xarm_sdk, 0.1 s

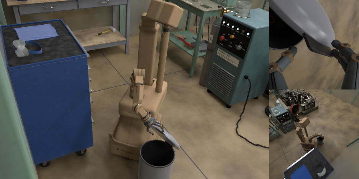R 357 241 561, -11 61 -79, -16 77 62, 60, tips 0 -38 122, 10 37 123, -10 37 123. Camera 1528 416 1711, -78 -23 -58, -31 95 5
arm.set_servo_cartesian([357.4, 240.9, 560.8, 141.8, 0.4, -168.8])
arm.set_gripper_position(483)
arm.move_thumb(0.0, -37.7, 122.2)
arm.move_index(9.7, 36.7, 123.3)
arm.move_middle(-9.7, 37.3, 123.3)

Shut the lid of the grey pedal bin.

arm.set_servo_cartesian([390.0, 224.6, 538.8, 140.0, 0.6, -172.8])
arm.set_gripper_position(481)
arm.move_thumb(0.0, -37.4, 122.2)
arm.move_index(9.7, 37.2, 123.3)
arm.move_middle(-9.7, 36.8, 123.3)
